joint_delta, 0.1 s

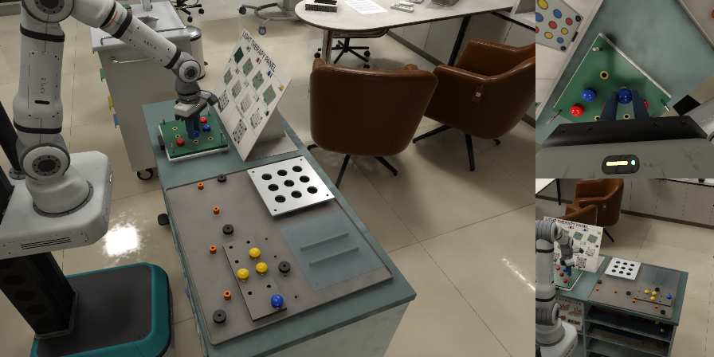R joints -19 14 121 0 45 55, 460 134 64, 0 0 -100, -60 -80 0, 25. Torso joints 455. Base. Camera 452 -918 781, 18 73 -66, 97 -22 1

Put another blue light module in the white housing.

R498514508500478502475 B500500500
